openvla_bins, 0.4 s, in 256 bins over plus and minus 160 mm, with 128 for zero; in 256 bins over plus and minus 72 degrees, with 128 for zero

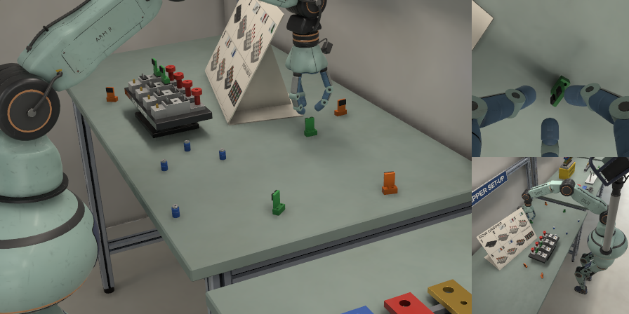R 168 -122 1747, 7 90 43, 37 38 -85, 32, tips 0 -24 146, 21 12 147, -21 11 147. Base. Camera 724, -6 -90 -43

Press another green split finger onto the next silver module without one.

128 145 132 128 130 130 58 128 128 128 128 128 128 128 128 128 128 128 128
